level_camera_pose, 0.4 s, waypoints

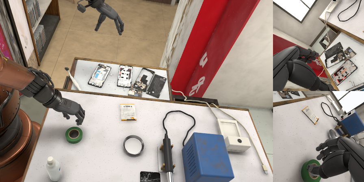R -132 699 451, 0 100 0, 100 0 -3, 30, tips 13 25 105, 18 75 105, 4 59 105, -11 65 102. L -36 532 780, 0 100 0, -100 0 1, 81, tips 13 10 103, 18 -89 104, 3 -89 105, -11 -90 102. Camera 836, 11 75 65, 99 -15 0
R467675363500600500600500497030t500500500i500500500m500500500r500500500 L491633445500600500400500501081t500500500i500500500m500500500r500500500

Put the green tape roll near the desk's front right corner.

R467675363500600500600500497035t500485500i500496500m500509500r500505500
